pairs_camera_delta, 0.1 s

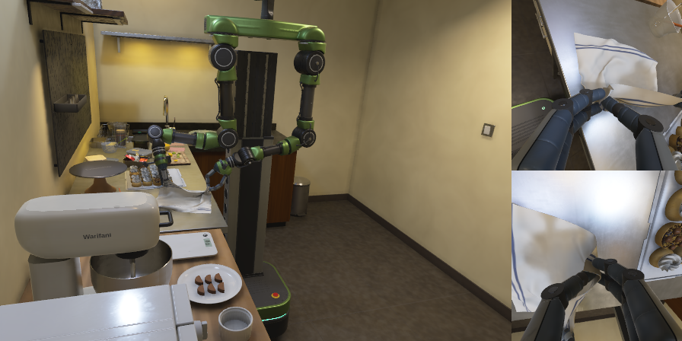R -439 57 1732, 5 88 47, -37 -42 83, 0, tips 0 -7 145, 12 2 147, -12 2 147. L -213 87 1729, -47 86 -21, -88 -48 -3, 0, tips 0 15 144, 12 3 145, -12 3 145. Camera 1606, 7 -95 -31

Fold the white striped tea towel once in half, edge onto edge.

R: position x=+7 y=-24 z=-53 rotation rx=-2.9 ry=+0.2 rz=+0.2 thumb thumb_x=+0 thumb_y=+19 thumb_z=-10 index index_x=+0 index_y=-17 index_z=-9 middle middle_x=+0 middle_y=-16 middle_z=-9 | L: position x=+4 y=-19 z=-35 rotation rx=+4.9 ry=+0.7 rz=+0.5 thumb thumb_x=+0 thumb_y=-15 thumb_z=-6 index index_x=+0 index_y=+11 index_z=-7 middle middle_x=+0 middle_y=+12 middle_z=-7
